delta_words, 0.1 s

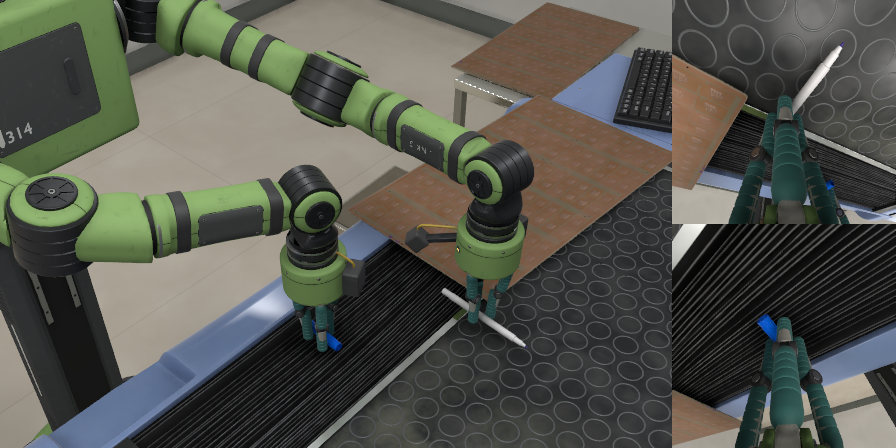R -51 794 743, 1 100 0, -74 1 -67, 20. L 168 785 773, -2 100 1, 26 1 -97, 15. Camera 814, -2 63 78, 100 4 0

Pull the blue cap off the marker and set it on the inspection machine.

R left 1 down 12 near 2 tipaway 0 close 20 L right 1 down 12 away 1 tipaway 0 close 14
